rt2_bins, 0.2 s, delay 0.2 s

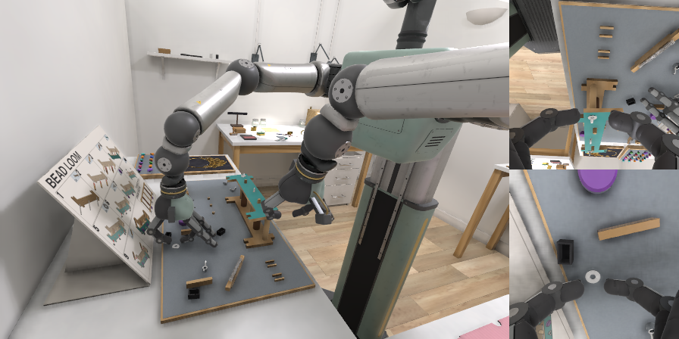R 646 -80 23, -1 0 -100, -96 27 1, 20, tips 0 -20 129, 23 96 135, 0 18 130, -23 99 132. L 423 77 158, -6 -40 -91, 99 -15 0, 28, tips 0 24 129, 23 -102 129, 0 -22 131, -23 -102 129. Camera 720 466 456, -43 -82 -37, -90 43 9

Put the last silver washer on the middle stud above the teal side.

0 128 128 124 128 128 128 199 128 128 128 128 128 128 128 128 128 128 129 127 128 128 128 128 128 128 198 128 128 128 128 128 128 128 128 128 128 128 128
